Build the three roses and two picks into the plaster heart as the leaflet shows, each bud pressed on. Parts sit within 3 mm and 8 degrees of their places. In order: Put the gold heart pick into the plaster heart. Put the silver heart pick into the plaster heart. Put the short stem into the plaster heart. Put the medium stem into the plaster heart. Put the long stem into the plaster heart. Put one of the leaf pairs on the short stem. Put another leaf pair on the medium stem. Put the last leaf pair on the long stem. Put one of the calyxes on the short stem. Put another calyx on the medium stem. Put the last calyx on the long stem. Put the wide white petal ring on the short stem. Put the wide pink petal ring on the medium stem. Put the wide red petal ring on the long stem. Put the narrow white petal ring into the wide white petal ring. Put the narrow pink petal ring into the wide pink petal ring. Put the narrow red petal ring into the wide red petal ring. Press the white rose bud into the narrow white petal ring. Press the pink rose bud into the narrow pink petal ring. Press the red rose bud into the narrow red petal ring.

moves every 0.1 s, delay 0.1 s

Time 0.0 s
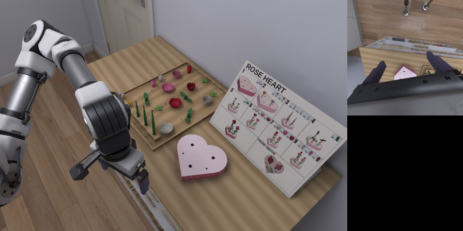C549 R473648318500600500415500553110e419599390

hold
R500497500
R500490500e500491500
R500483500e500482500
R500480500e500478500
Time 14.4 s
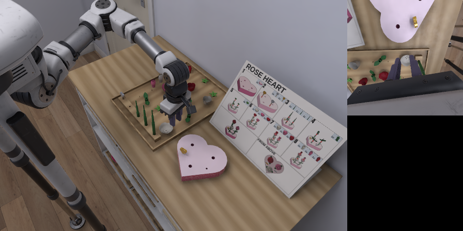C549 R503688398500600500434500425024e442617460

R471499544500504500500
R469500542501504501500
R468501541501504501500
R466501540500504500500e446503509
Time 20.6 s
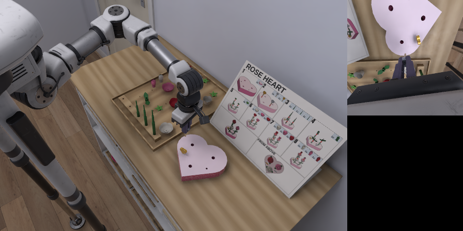C549 R516691385499600500435500424007e454619453

R531505452499497499500
R528505453499497499500
R524505457500498499500
R517507467
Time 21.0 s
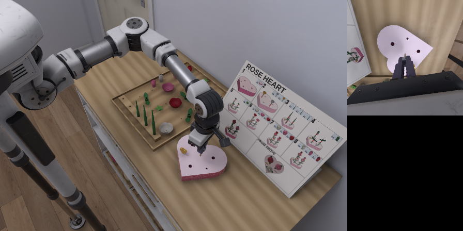C549 R528693365499600500438500421007e471622437

R511509479
R505506491
hold
R500500500
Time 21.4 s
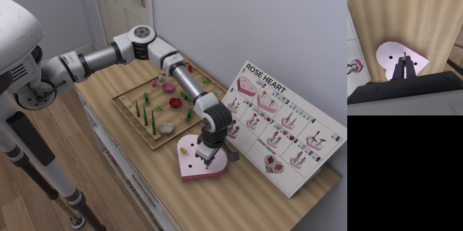C549 R532696357500600500439500421007e477624428

hold
hold
R500501501
R501501501
R501503501
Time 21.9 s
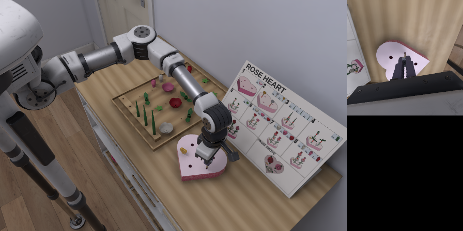C549 R532696357500600500438500421007e477624428

R500505500
R500506500
R500505500
R500505501
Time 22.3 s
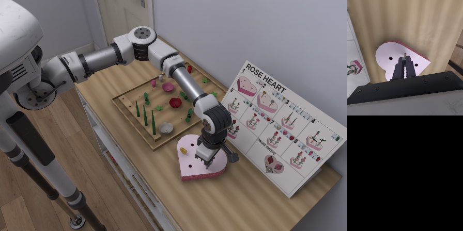C549 R533698357500600500438500421007e477625428

R500506500
R500507501500499500500
R500506500
R500506500
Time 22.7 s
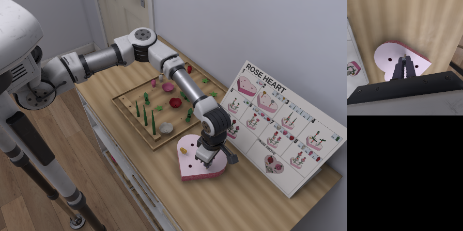C549 R533700358500600500439500421007e478626428

R501506500
R501506501
R501505501
R501506501
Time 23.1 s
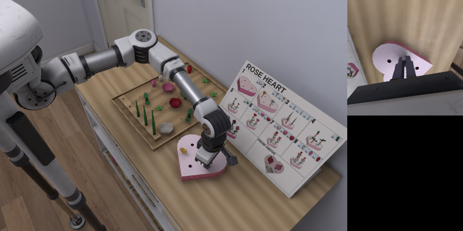C549 R533703357499600500439500421007e478627428

R501505501
R501504501
R501503501500500500515
R501502501500500500511
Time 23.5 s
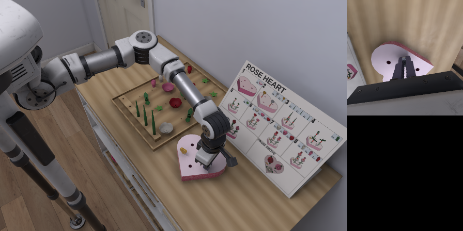C549 R533704357499600500439499421007e478628428

hold
hold
hold
hold
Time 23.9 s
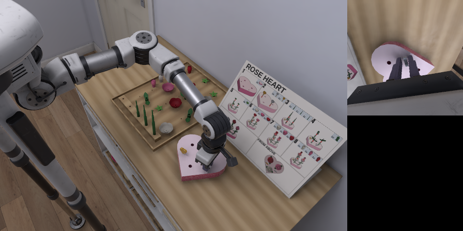C549 R533705358499600500439499421018e478629428

hold
hold
R500490500
R499479501
R495471507
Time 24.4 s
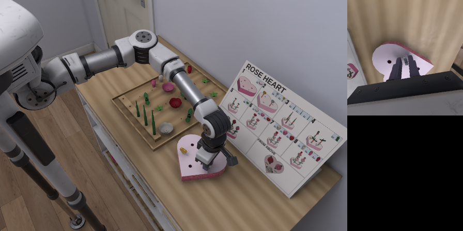C549 R533702358499600500439500421018e478628428

R489468516
R480471529
R474476538500500500506e470487536
R472480543e466490538
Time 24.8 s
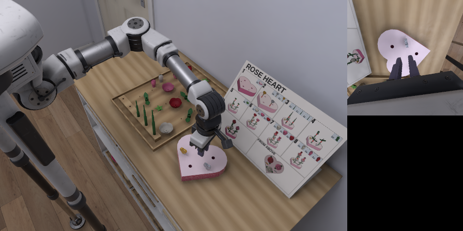C549 R527690367500600500439500421018e472620435

R471483544
R470484543
R468486543
R467486543
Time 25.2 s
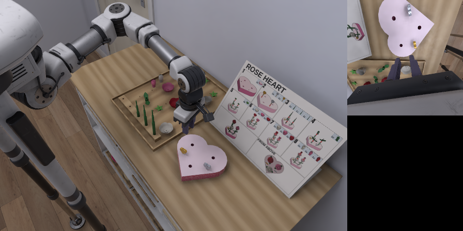C549 R514682385500600500439500421024e456616451

R465486543
R464488543
R463491542
R462494540
